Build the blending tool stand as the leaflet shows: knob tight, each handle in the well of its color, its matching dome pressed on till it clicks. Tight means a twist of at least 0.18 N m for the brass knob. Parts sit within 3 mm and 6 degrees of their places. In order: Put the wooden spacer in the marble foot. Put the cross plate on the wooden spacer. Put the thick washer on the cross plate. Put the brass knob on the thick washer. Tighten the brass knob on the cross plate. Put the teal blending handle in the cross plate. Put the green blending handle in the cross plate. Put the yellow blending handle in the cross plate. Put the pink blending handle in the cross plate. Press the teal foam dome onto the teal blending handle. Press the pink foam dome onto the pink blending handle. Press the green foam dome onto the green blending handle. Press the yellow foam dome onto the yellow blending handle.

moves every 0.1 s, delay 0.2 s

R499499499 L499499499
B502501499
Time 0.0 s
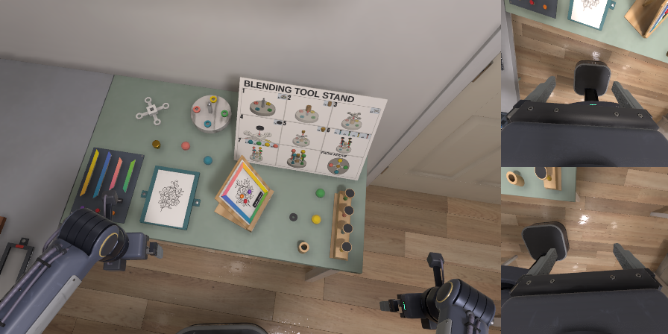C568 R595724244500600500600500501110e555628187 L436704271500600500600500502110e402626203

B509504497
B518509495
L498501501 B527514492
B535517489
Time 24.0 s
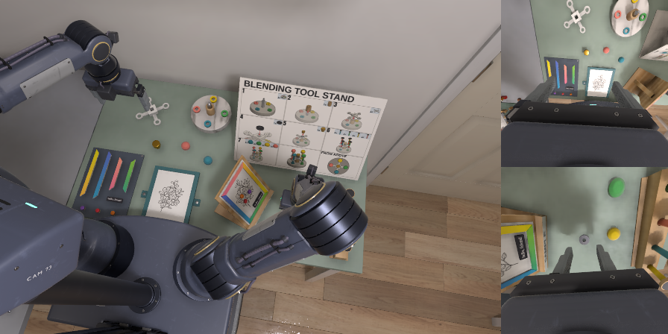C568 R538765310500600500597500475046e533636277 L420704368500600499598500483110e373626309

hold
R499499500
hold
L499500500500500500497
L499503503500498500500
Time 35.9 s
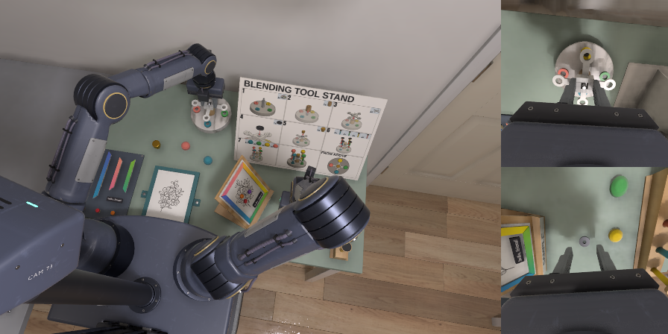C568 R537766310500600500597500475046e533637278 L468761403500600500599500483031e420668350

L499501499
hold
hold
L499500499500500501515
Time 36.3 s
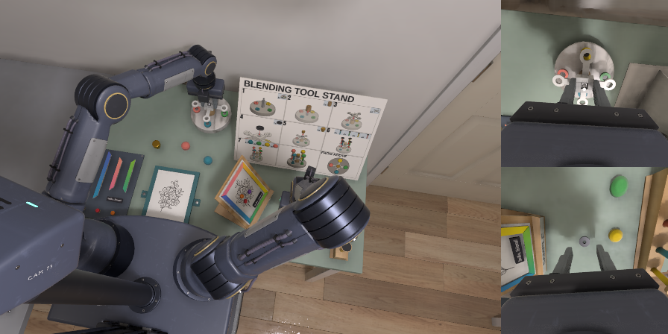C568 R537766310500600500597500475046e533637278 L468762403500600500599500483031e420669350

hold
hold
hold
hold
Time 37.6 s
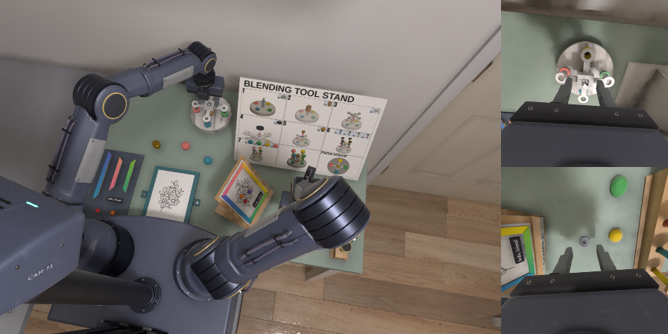C568 R537766310500600500597500475046e533637278 L468758403499600500599501483046e420668349

L499483499
L499488499
L499493499
L498497499
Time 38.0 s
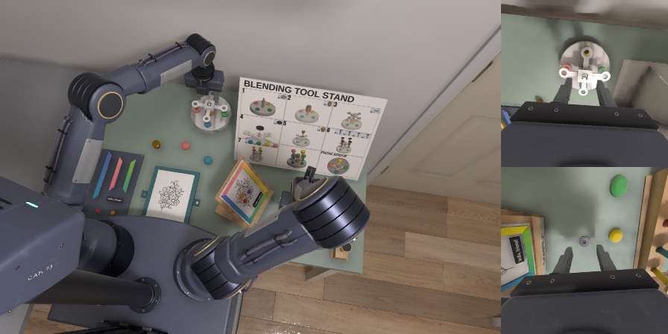C568 R537766310500600500597500475046e533637278 L468751403499600500599501483046e419664348

hold
hold
hold
L494499496500499499500e493497502
L488498492500498499500
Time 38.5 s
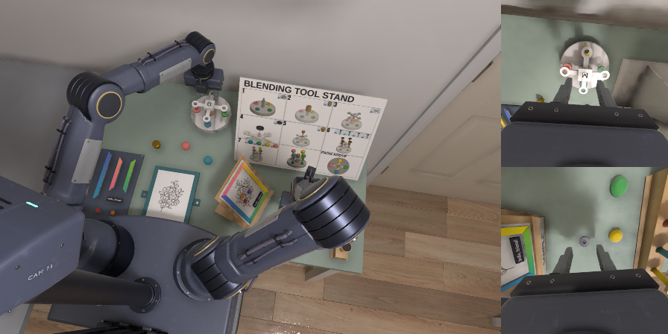C568 R537766310500600500597500475046e533637278 L468750403499600500599501483046e419664348

L479495486500496500500
L472494481500495500500
L464494477500494500500
L458495474500492500500
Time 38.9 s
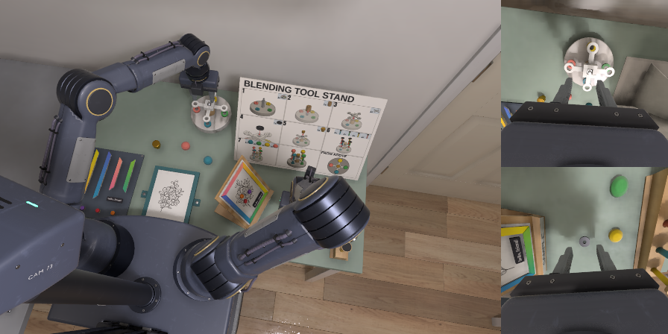C568 R537766310500600500597500475046e533637278 L463749400500600500599500486046e415659347

L456498471500491500500
L456501469500491500500
L456502469500491500500
L459504471499490500500
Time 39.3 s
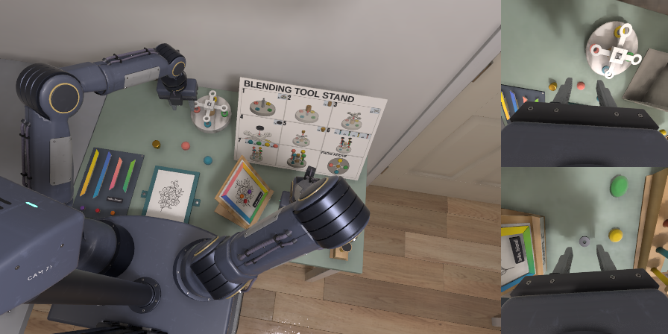C568 R537766310500600500597500475046e533637278 L445748388500600500600500499046e400644338

L460513472499490500500
L464522475500491500500
L474530482500493500500
L485533488500495500500
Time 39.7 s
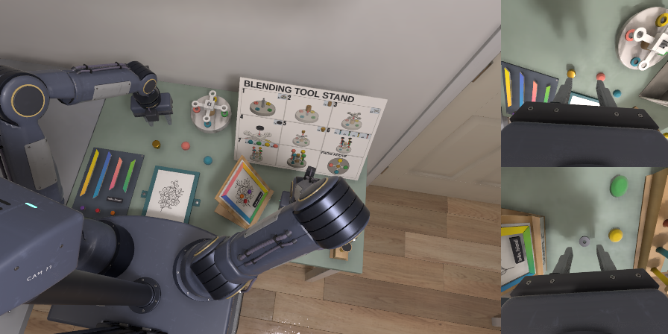C568 R537766310500600500597500475046e533637278 L429751378500600500599500511046e393638333

L494526495
L497516498500499500500
L498507498
L499502499
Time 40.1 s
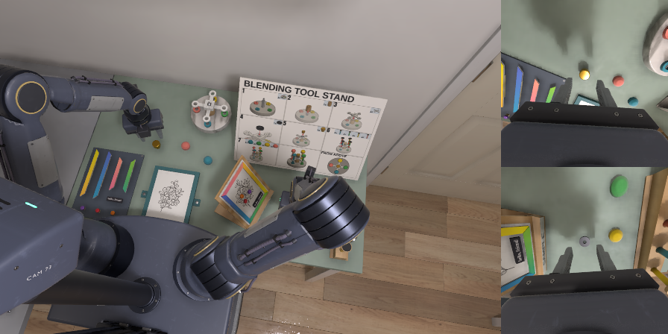C568 R537766310500600500597500475046e533637278 L422763373500600500598500519046e393641336

hold
hold
hold
hold
hold
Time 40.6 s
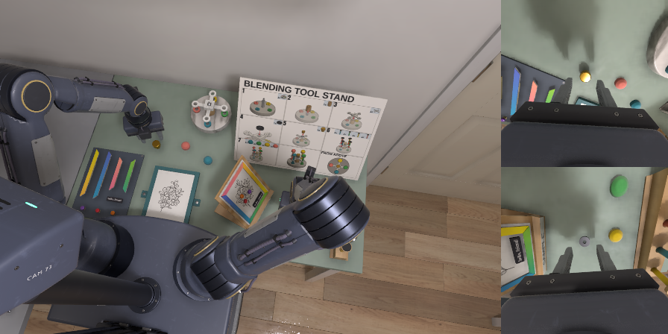C568 R537766310500600500597500475046e533637278 L422765373500600500598500519046e394642337

L500500499
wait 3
R500501499
R500503499500500500497
R500508500
R499512500e509509510
R498515500e510511514
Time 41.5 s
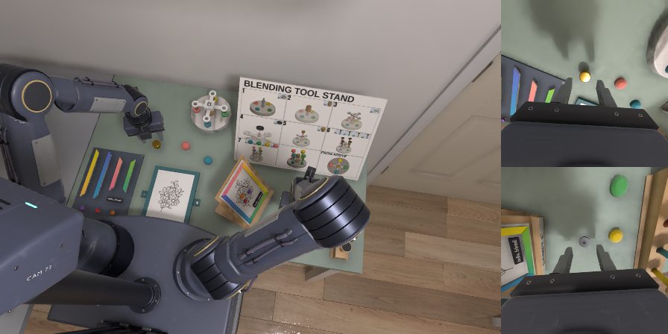C568 R538767310500600500597500475046e534638279 L422765373500600500598500519046e394642337

R499516500500500500494e509511517
R499515500e506510517
R499513499e505509515
R499508499e503506511
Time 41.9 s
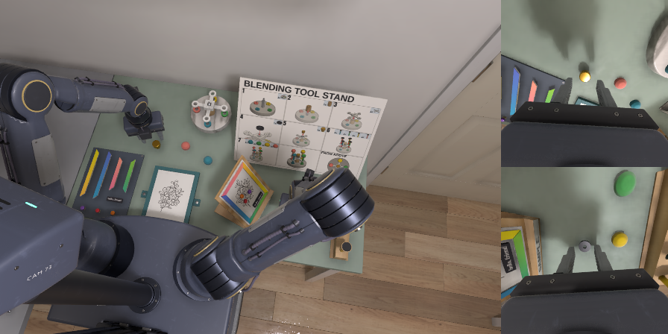C568 R537773311500600500597500475037e537641284 L422765373500600500598500519046e394642337

R500505499e502505508
R500503500e501503504
Re500502502
hold
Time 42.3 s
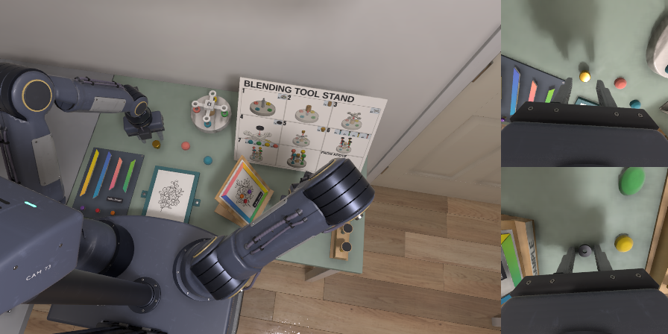C568 R537777310500600499597500475037e539644289 L422765373500600500598500519046e394642337

L500499500
R499501499500500500496
hold
R499500499
hold
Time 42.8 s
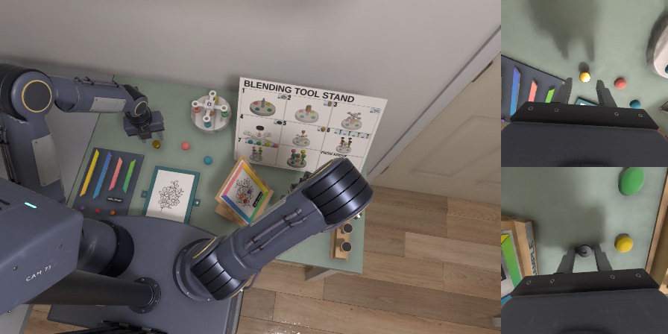C568 R538778311500600500597500475037e539644289 L422765373500600500598500519046e394642337

R499500499500500500496
hold
R500501499500500500496
hold
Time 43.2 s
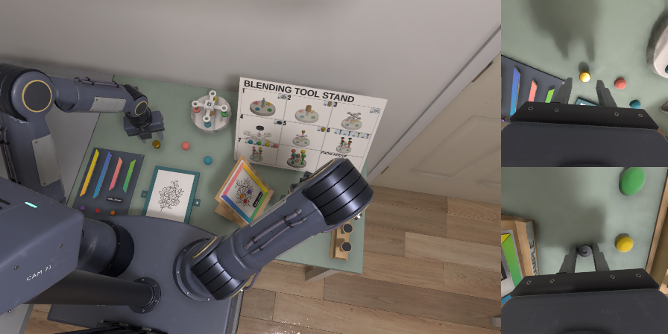C568 R537778310500600500597500475030e539644289 L422765373500600500598500519046e394642337

R499500499500500500496
hold
R499500499500500500496
hold
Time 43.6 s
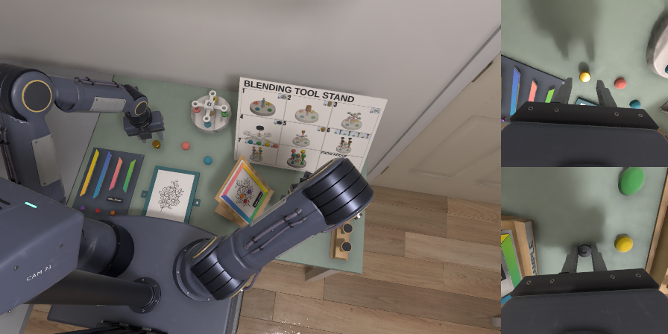C568 R538778310500600500597500475025e539644289 L422765373500600500598500519046e394642337

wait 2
R499495500
R499489500
R500478499
R499468499
R499460499
R499456499
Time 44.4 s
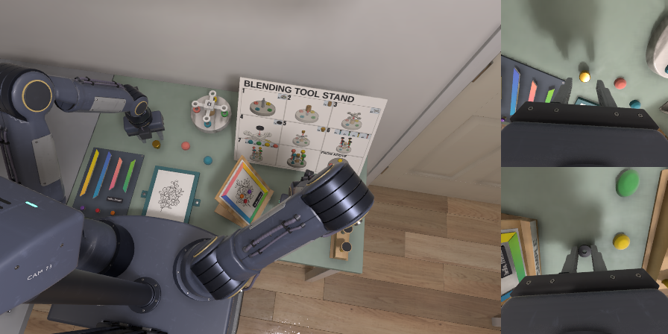C568 R538771311500600500597500475025e535639280 L422765373500600500598500519046e394642337

R498455500
R495456503
R489455508
R482456513
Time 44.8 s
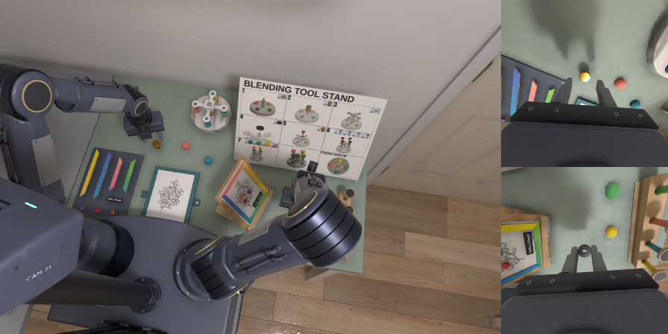C568 R537755311500600500597499475024e526631269 L422765373500600500598500519046e394642337

R477459518
R474463522
R472467527
R470473531
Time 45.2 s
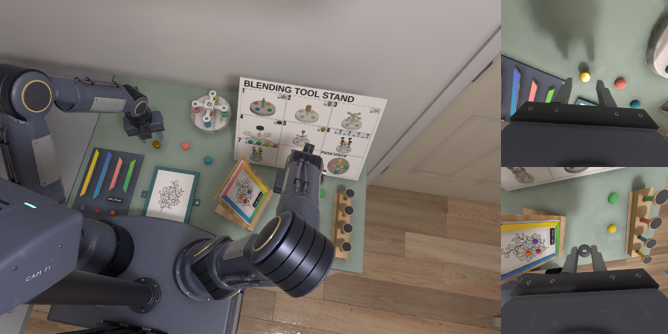C568 R530735317501600500597499475024e514626259 L422765373500600500598500519046e394642337

R468480536500499500500
R468487538
R470494539
R470497541
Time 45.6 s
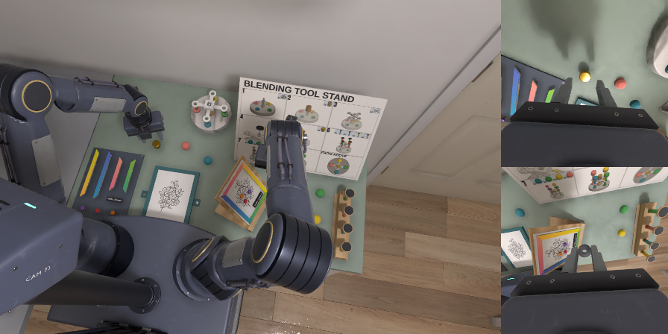C568 R517725331501600499597499476024e518627265 L422765373500600500598500519046e394642337

R470499543500499501500
R470499543e512516547
R471499543501499500500e507518547
R471499542501499500500
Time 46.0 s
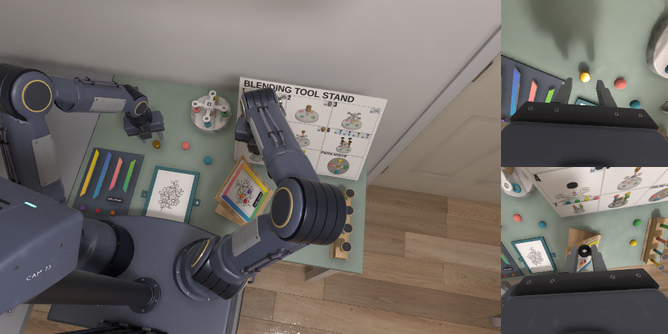C568 R505724349500600499597500477024e525633284 L422765373500600500598500519046e394642337

R470499541501499500500
R469500541
R470500540501499500500
R471499539
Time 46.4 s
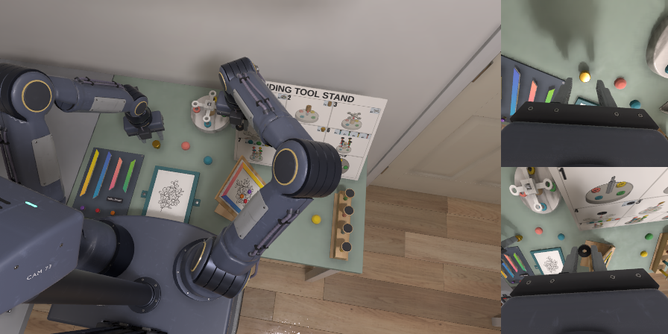C568 R493723368500600499598500478024e523640303 L422765373500600500598500519046e394642337

R471498539500499500500
R470499539
R471505539501499500500
R475512537501499500500
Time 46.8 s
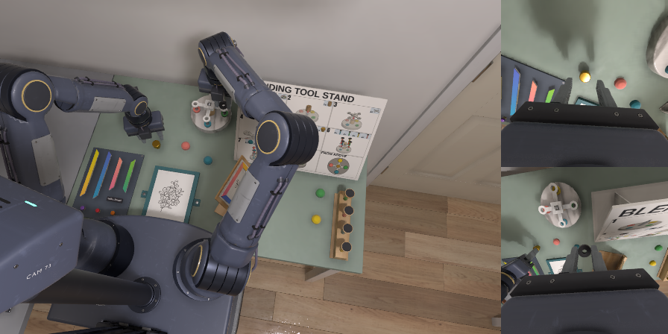C568 R482723383500600498598500479024e517646316 L422765373500600500598500519046e394642337

R481519530501499500500
R487524522
R491528514
R494529509e496520514
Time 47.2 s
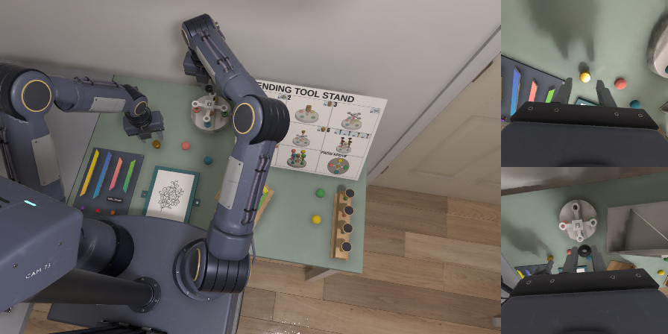C568 R472728399500600498598500480024e506656330 L422765373501600500598499519046e394642337

R496529505
R499525502
R499519500
R499512500
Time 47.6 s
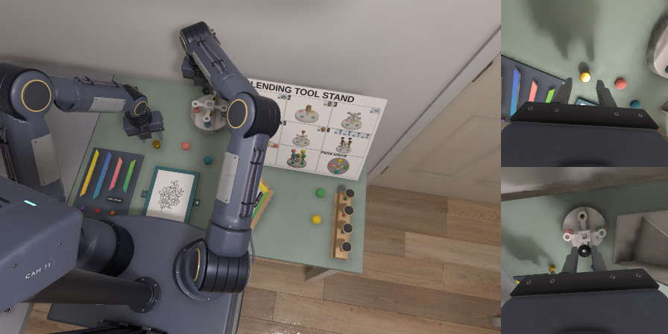C568 R469740404500600499598500481024e503664336 L422765373501600500598499519046e394642337

hold
R500501499
hold
hold
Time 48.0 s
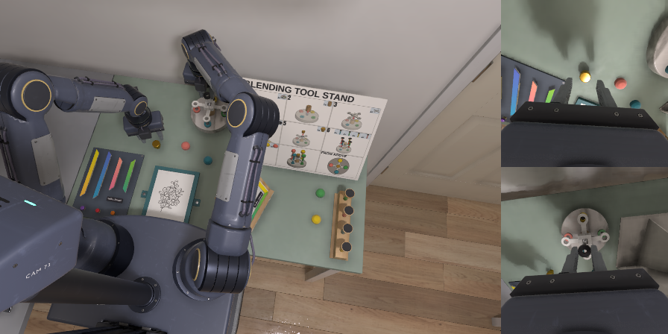C568 R468746404500600499598500481024e503667337 L422765373501600500598500519046e394642337

R500500498
R501502498
R501505498
R500509498
R500512499
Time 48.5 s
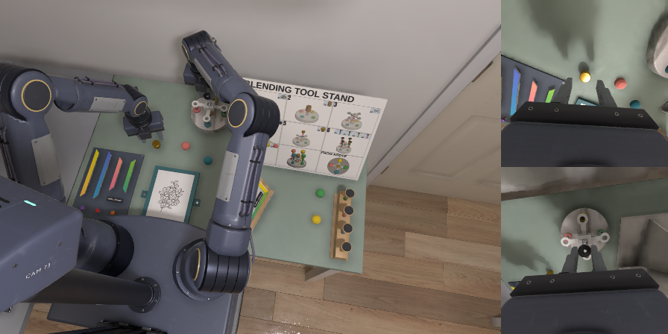C568 R469747404500600499598500481024e504667337 L422765373501600500598500519046e394642337

R500513499
R501512499
R501510498
R501507499
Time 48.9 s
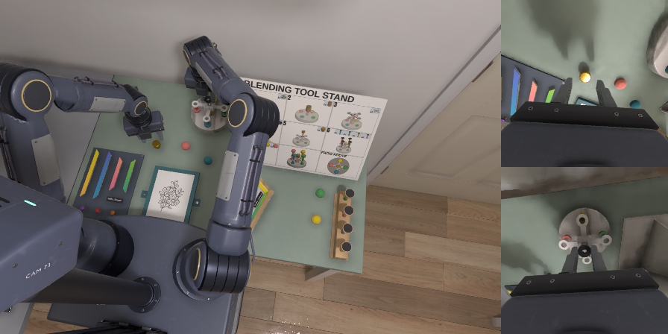C568 R469752404500600499598500481024e503669338 L422765373501600500598500519046e394642337

R501504499
hold
hold
hold
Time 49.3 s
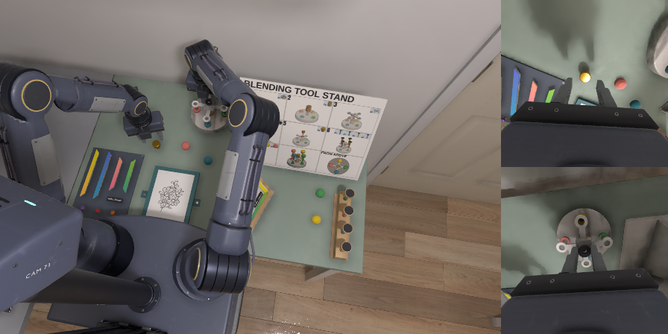C568 R469755404500600499598500481024e504670339 L422765373501600500598499519046e394642337

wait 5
R500500499
hold
hold
R500501499
R500502499
R500503499
R500502499501500499500
R501502499
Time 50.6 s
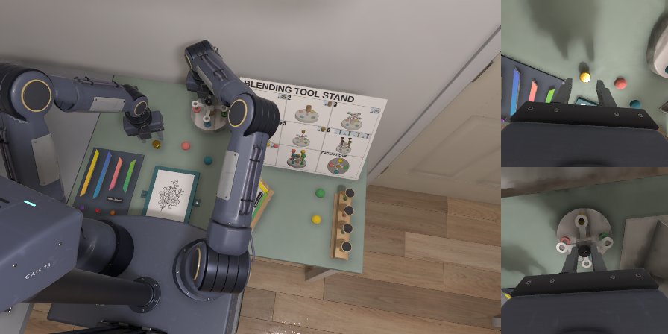C568 R469756404500600499598500481024e504670339 L422765373501600500598499519046e394642337

R501503499
R501503499
R501503499
hold
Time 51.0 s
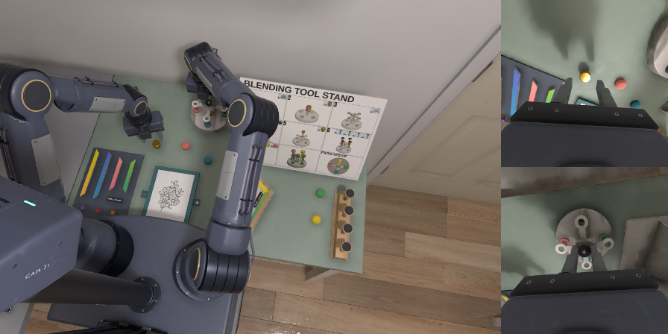C568 R469757404501600500598499481024e503670339 L422765373501600500598499519046e394642337

R501501499
hold
hold
R501500499500500500524
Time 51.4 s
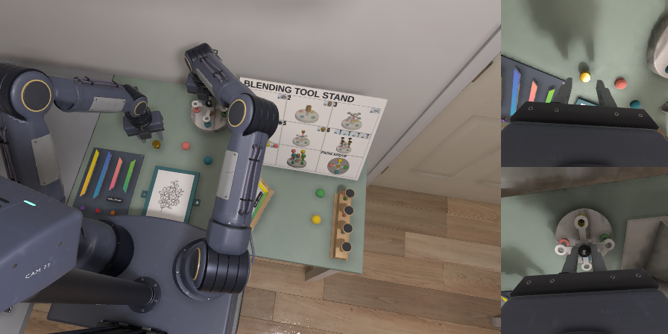C568 R469758404501600500598499481024e503671339 L422765373501600500598499519046e394642337

hold
hold
hold
hold
hold
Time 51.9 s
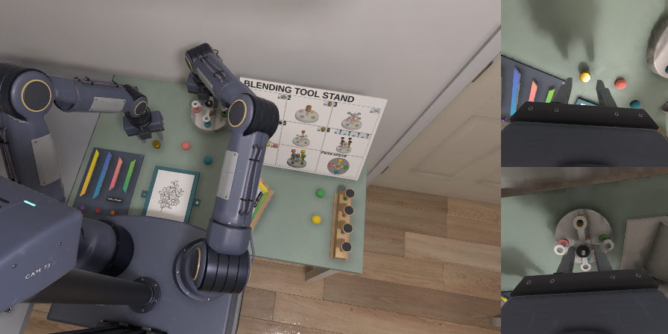C568 R469758404501600500598499481048e504671339 L422765373501600500598500519046e394642337

R499498499
R499496499
R499492499
R500489499
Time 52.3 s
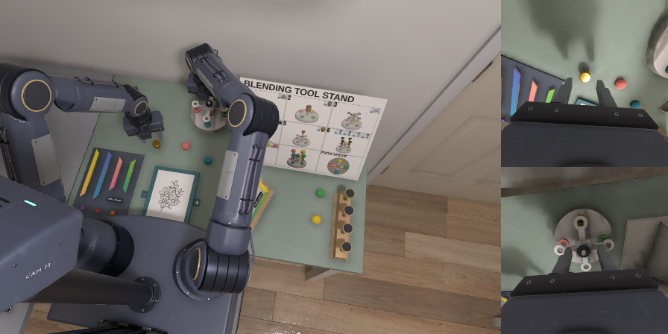C568 R469758404501600500598499481048e503671339 L422765373501600500598500519046e394642337

R500485499
R500483500
R500483500
R500485499
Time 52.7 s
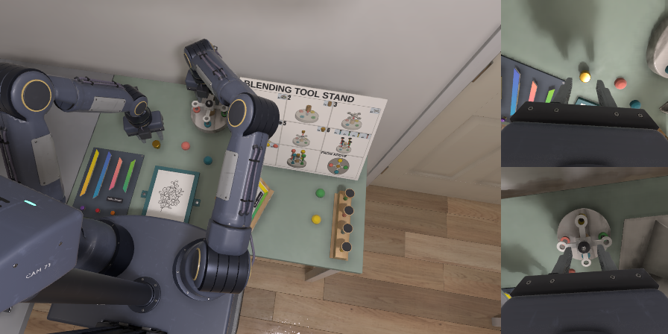C568 R469753404500600500598499481048e503669338 L422765373501600500598500519046e394642337

R500488499
R500492499
R500495499
hold
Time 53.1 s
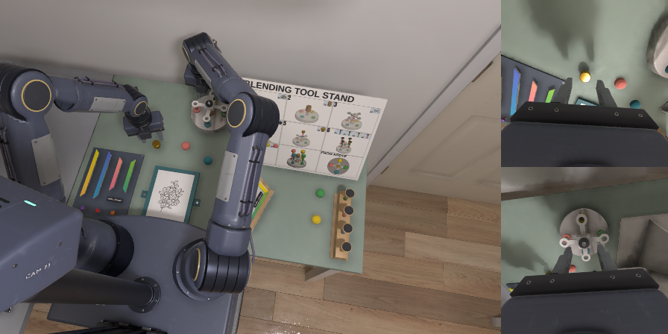C568 R469748404501600500598499481048e503666337 L422765373501600500598500519046e394642337

hold
hold
R501494498e502502501
R501487498
R501476496
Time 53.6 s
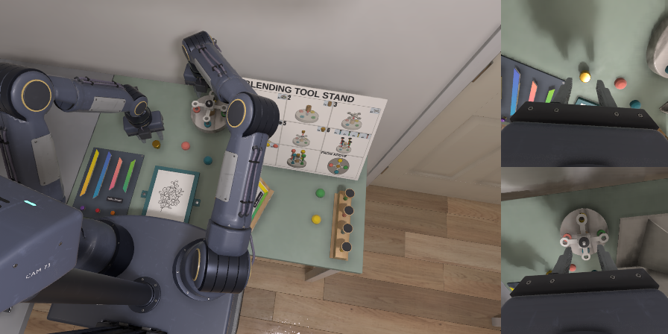C568 R469747404501600500598499481048e503666337 L422765373501600500598500519046e394642337

R501467494
R505460487
R510459481
R519466471501500500500
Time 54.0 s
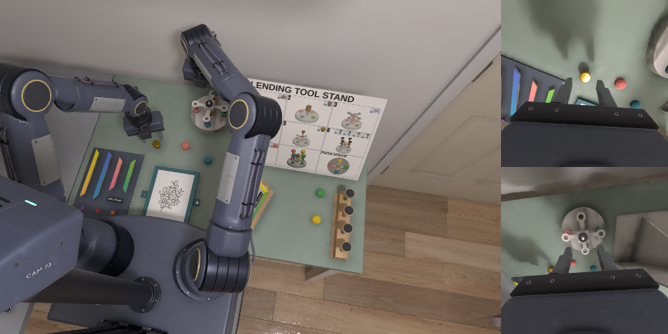C568 R470738403501600500598499481048e504662334 L422765373501600500598500519046e394642337

R525479463502500500500
R530489458502500499500e531474462
R530495457502500499500
R531498457502500500500
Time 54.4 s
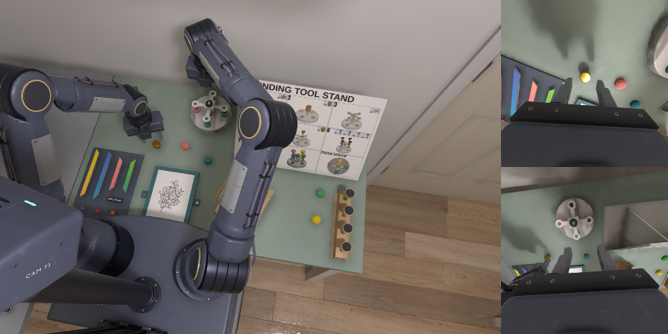C568 R478724389501600502598500481048e515647318 L422765373501600500598500519046e394642337

R531498458502499500500
R531498457
R530499458501500499500
R530499458502500499500
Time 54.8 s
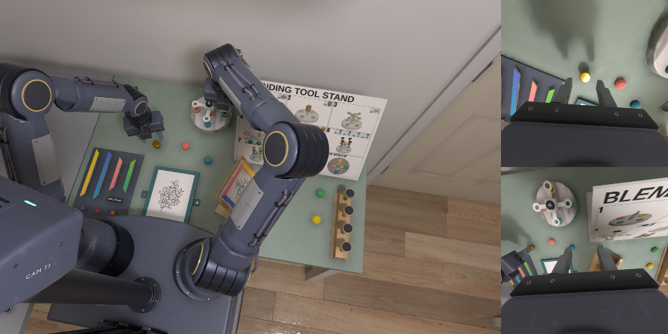C568 R491723372501600506598500482048e523638299 L422765373500600500598500519046e394642337

R529499457502500500500
R529499457502500500500
R530499458502500500500
R531500458502499499500
